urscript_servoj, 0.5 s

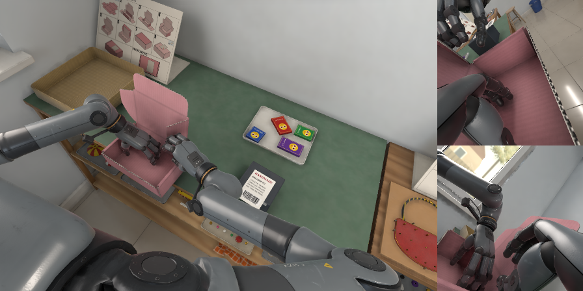R joints 41 66 -86 121 70 23 -18, 448 -9 124, 30 67 -68, 27 62 73, 29, tips 17 24 123, 26 69 125, 6 70 124, -15 71 122. L joints 9 39 -31 110 64 -66 -46, 452 123 18, 1 -1 -100, -16 99 -2, 84, tips 17 5 123, 28 -96 125, 6 -96 124, -17 -97 121. Torso joints 738. Base. Camera 90 -269 773, 56 18 -81, 39 -92 7
servoj([0.7117, 1.1588, -1.5005, 2.1179, 1.2240, 0.4035, -0.3229]) # right
rq_move(179) # right
set_thumb([0.017, 0.024, 0.123]) # right
set_index([0.026, 0.069, 0.125]) # right
set_middle([0.006, 0.070, 0.124]) # right
set_ring([-0.015, 0.071, 0.122]) # right
servoj([0.1501, 0.6863, -0.5432, 1.9258, 1.1216, -1.1590, -0.8084]) # left
rq_move(32) # left
set_thumb([0.017, 0.005, 0.123]) # left
set_index([0.028, -0.096, 0.125]) # left
set_middle([0.006, -0.096, 0.124]) # left
set_ring([-0.017, -0.097, 0.121]) # left
set_torso([0.738])
set_base([0.000, 0.000, 0.0000])

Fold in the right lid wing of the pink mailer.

servoj([0.6993, 1.2447, -1.5458, 2.1915, 1.1963, 0.4480, -0.3244]) # right
set_index([0.025, 0.069, 0.125]) # right
set_middle([0.006, 0.069, 0.125]) # right
set_ring([-0.015, 0.070, 0.121]) # right
servoj([0.1516, 0.6805, -0.5514, 1.9008, 1.1245, -1.1554, -0.8213]) # left
rq_move(37) # left
set_thumb([0.017, 0.002, 0.124]) # left
set_index([0.028, -0.095, 0.125]) # left
set_middle([0.006, -0.096, 0.125]) # left
set_torso([0.737])
set_base([0.000, 0.000, -0.0003])
